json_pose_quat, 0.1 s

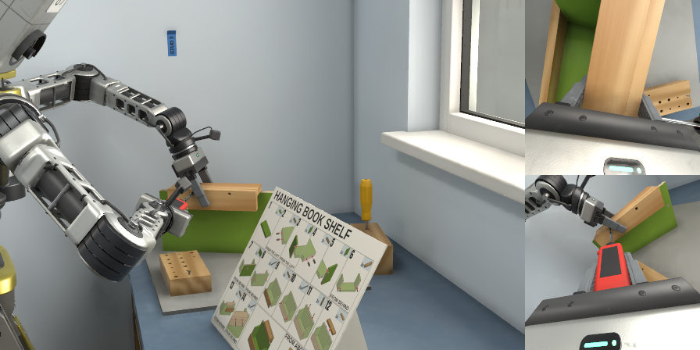R 385 -29 183, 50 85 -16, 74 -52 -42, 42. L 526 126 159, 35 -24 -91, -58 -82 -1, 76. Base. Camera -94 -1554 613, 41 89 -22, 91 -42 -3
{"right": {"position": [0.385, -0.029, 0.183], "rotation": [0.436, -0.729, -0.222, -0.479], "gripper": 0.042}, "left": {"position": [0.526, 0.126, 0.159], "rotation": [0.061, 0.930, -0.297, 0.206], "gripper": 0.076}, "base": [0.000, 0.000, 0.000]}

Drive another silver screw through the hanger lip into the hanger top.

{"right": {"position": [0.388, -0.025, 0.185], "rotation": [0.442, -0.724, -0.223, -0.481], "gripper": 0.032}, "left": {"position": [0.519, 0.114, 0.158], "rotation": [0.071, 0.929, -0.303, 0.202], "gripper": 0.036}, "base": [0.000, 0.000, -0.001]}
